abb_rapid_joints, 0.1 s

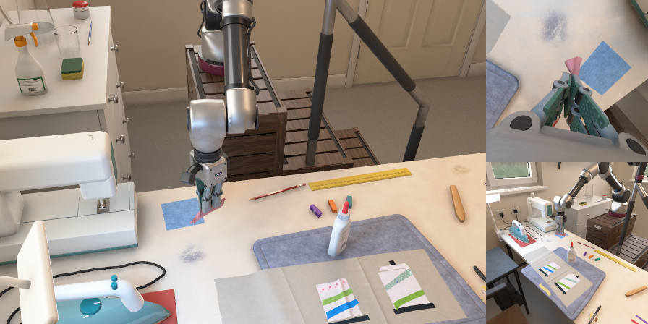R joints -84 49 84 0 47 58, 402 561 85, 0 1 -100, 43 -90 -1, 2. Camera 502 1416 911, -16 -76 -63, -98 19 2
MoveAbsJ [-83.6,48.9,83.9,0.2,46.5,58.1], vmax, fine, tool0;
g_MoveTo 2.4;

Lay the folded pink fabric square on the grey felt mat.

MoveAbsJ [-83.5,48.9,83.5,0.3,47.1,58.0], vmax, fine, tool0;
g_MoveTo 5.4;
